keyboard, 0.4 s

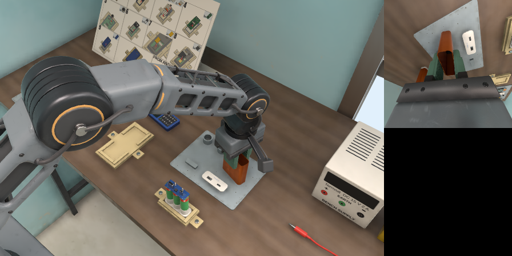R 98 657 487, 0 100 0, -82 0 -57, 24. Camera 732, -1 75 66, 100 1 0

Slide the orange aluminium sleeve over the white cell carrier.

> r10 s1 x6
